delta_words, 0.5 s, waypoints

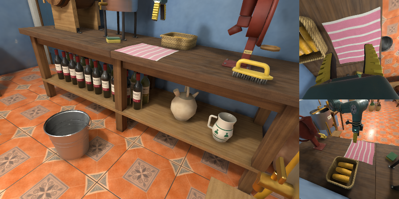R 62 94 1082, 0 100 0, -51 0 -86, 79. Base. Camera 980, 3 51 86, 100 -7 0

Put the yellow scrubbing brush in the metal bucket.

R right 102 down 40 near 79 tipright 1 close 8
